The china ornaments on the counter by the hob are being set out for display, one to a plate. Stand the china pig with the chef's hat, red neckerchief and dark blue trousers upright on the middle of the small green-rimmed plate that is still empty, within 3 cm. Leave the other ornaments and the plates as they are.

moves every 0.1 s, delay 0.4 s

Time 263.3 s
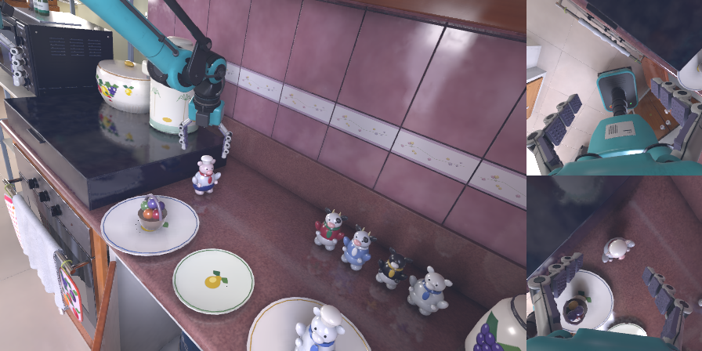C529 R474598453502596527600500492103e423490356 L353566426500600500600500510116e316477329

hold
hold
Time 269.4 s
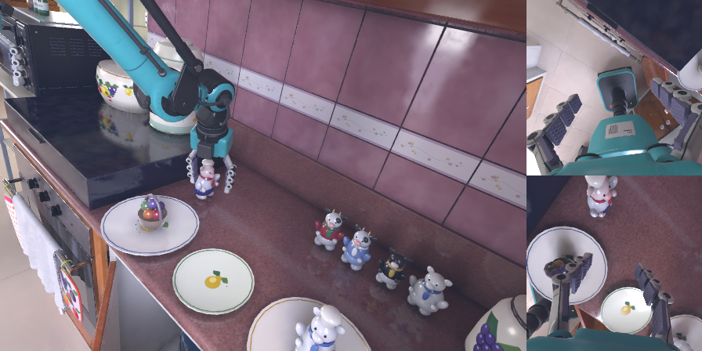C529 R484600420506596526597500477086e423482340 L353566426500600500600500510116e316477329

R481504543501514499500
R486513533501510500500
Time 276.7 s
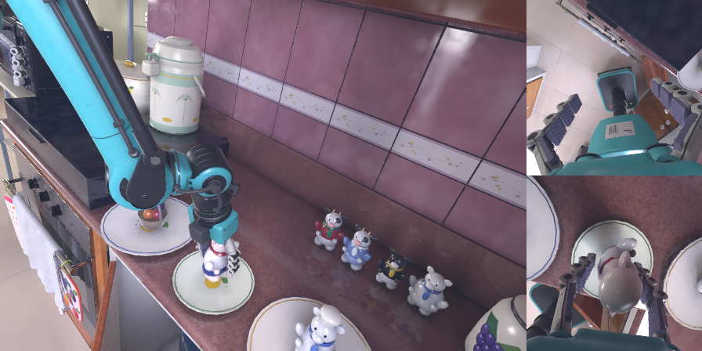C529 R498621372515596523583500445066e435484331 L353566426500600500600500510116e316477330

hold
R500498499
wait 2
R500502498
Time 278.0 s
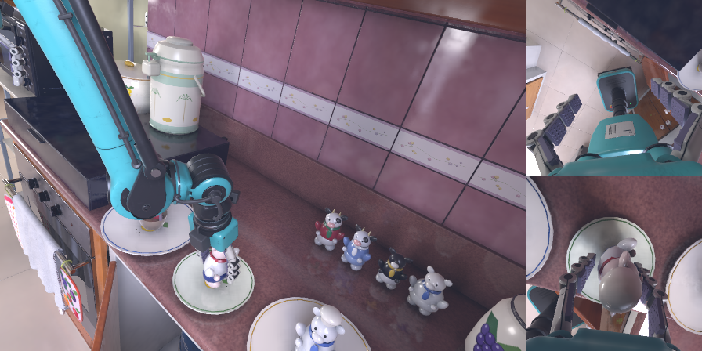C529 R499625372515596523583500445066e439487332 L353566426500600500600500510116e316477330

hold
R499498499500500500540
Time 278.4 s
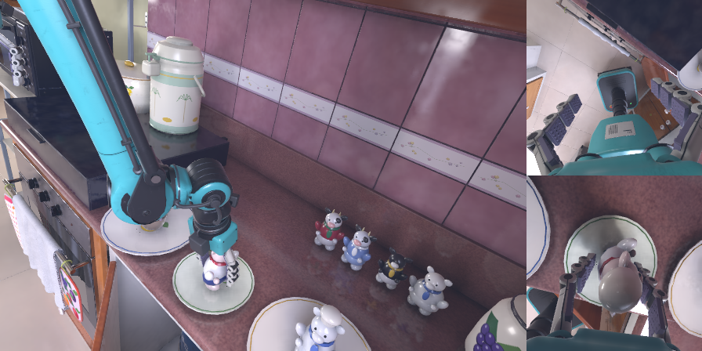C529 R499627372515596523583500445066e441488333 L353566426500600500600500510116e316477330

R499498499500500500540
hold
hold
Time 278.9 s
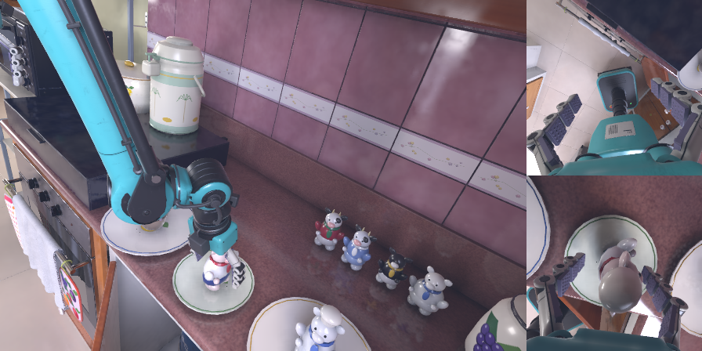C529 R499627372515596523583500445110e441488333 L353566426500600500600500510116e316477330

R497482495
R495469492
R493457490
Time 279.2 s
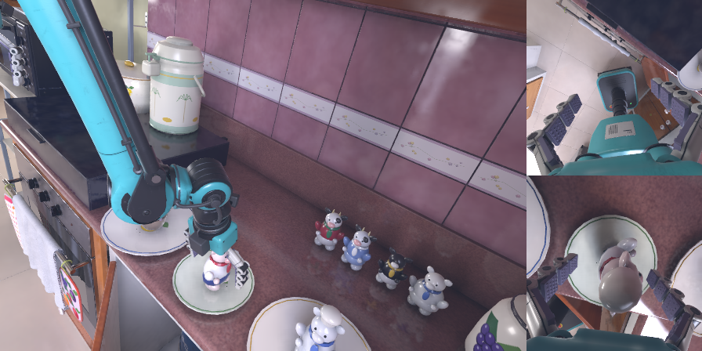C529 R499627372515596523583500445116e441488333 L353566426500600500600500510116e316477330

R492446488
R492439487
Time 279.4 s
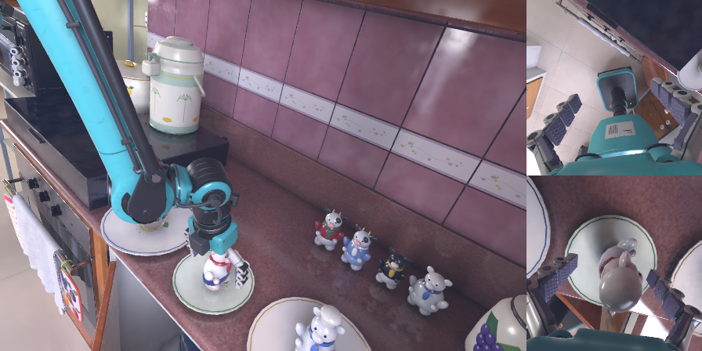C529 R499626372515596523583500445116e440488333 L353566426500600500600500510116e316477330

R492437488
R493440490
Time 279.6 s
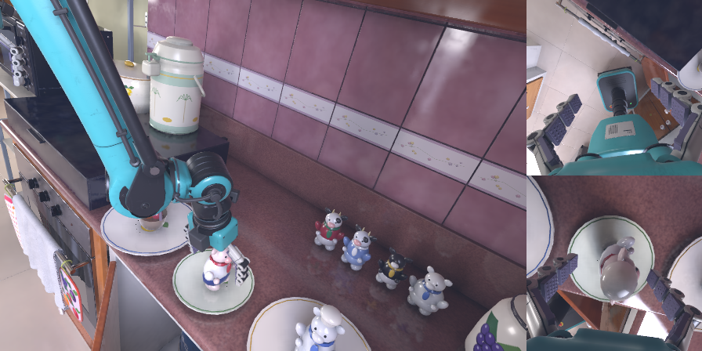C529 R498622371515596523583500445115e437485331 L353566426500600500600500510116e316477330

R494451492
R496464495
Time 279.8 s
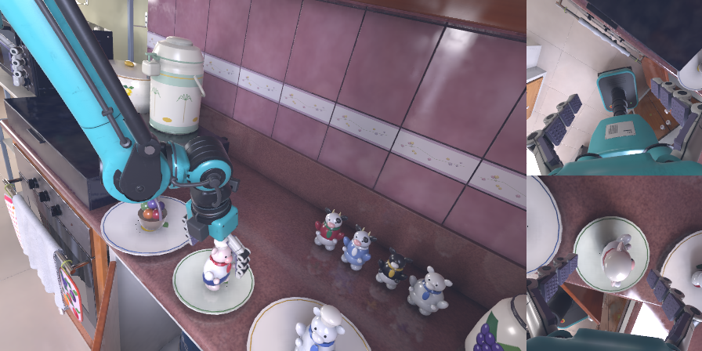C529 R497614369515596523583500445116e429480327 L353566426500600500600500510116e316477330

R498478497
hold
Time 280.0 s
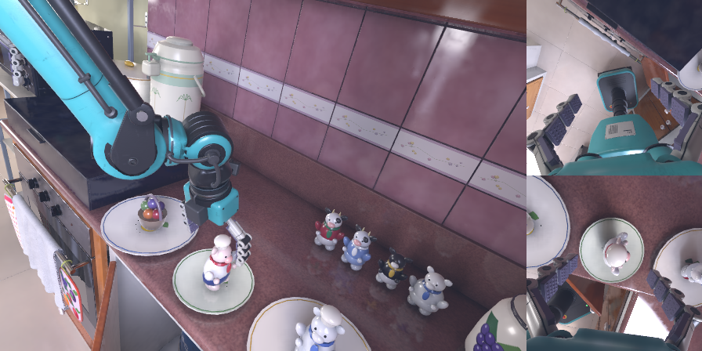C529 R496604367515596523583500445116e419476322 L353566426500600500600500510116e316477330

hold
hold
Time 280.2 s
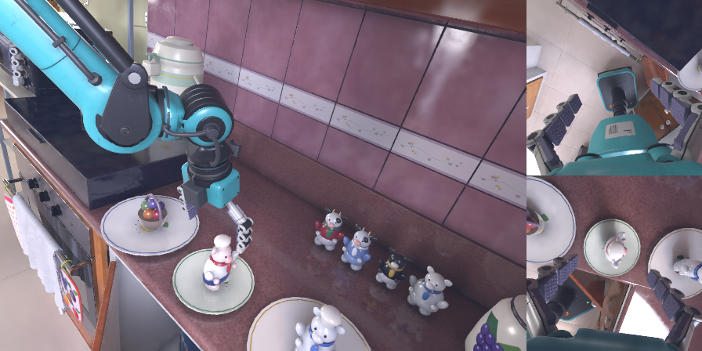C529 R495595366515596523583500445116e410474318 L353566426500600500600500510116e316477330

hold
hold
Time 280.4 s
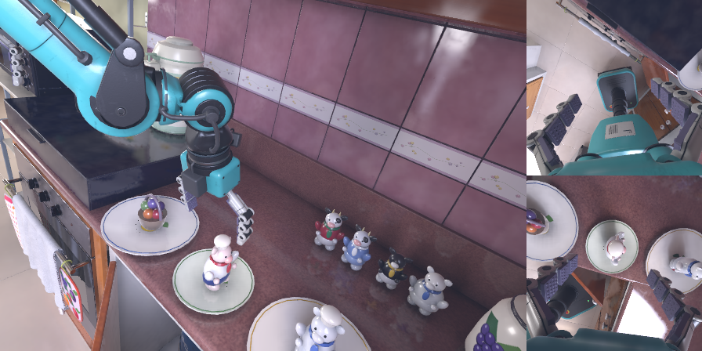C529 R494590365515596523583500445116e407473316 L353566426500600500600500510116e316477330

hold
hold
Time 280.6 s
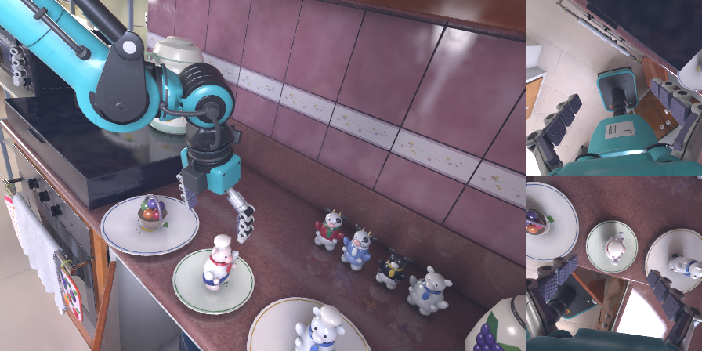C529 R494590365515596523583500445116e406473316 L353566426500600500600500510116e316477330

hold
hold
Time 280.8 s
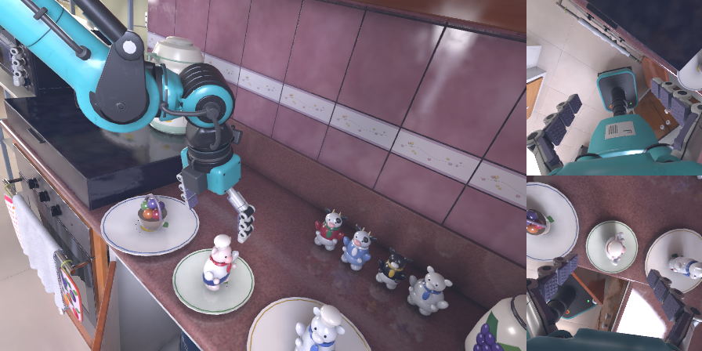C529 R494590365515596523583500445116e406473316 L353566426500600500600500510116e316477330

hold
hold
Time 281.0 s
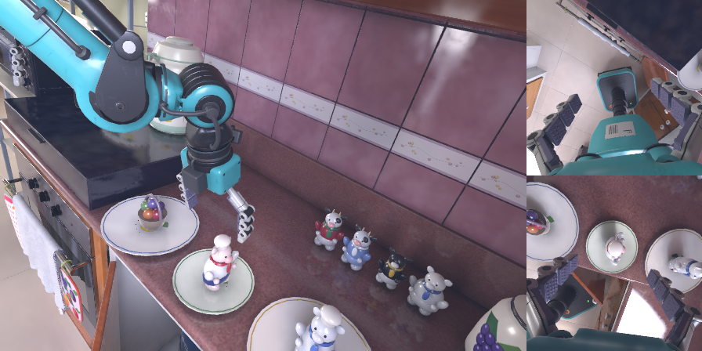C529 R494590365515596523583500445116e406473316 L353566426500600500600500510116e316477330

hold
hold
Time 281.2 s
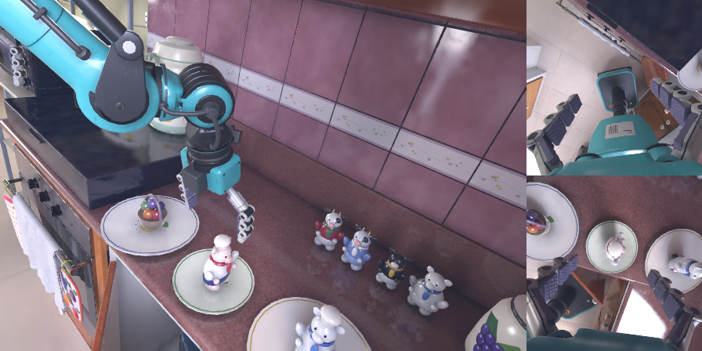C529 R494590365515596523583500445116e406473316 L353566426500600500600500510116e316477330

done
